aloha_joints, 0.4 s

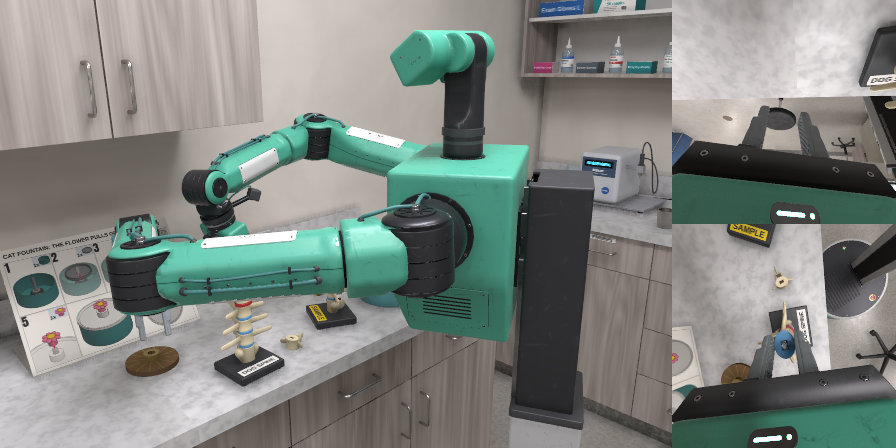R joints 104 4 -101 87 109 -100 14, 517 34 240, -13 -32 -94, -92 40 0, 26. L joints 87 27 -93 77 92 -111 -172, 623 205 155, -34 31 -89, -67 -74 0, 38. Torso joints 761. Base. Camera -117 1036 679, 36 -89 -28, -93 -37 -3
[1.513, 0.464, -1.628, 1.339, 1.603, -1.944, -2.993, 0.34, 1.811, 0.072, -1.765, 1.523, 1.898, -1.754, 0.247, 0.23, 0.761, 0.000, 0.000, 0.000]

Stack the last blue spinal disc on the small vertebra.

[1.513, 0.464, -1.628, 1.339, 1.603, -1.944, -2.993, 0.34, 1.805, 0.071, -1.768, 1.523, 1.893, -1.750, 0.247, 0.17, 0.761, 0.000, 0.000, 0.000]
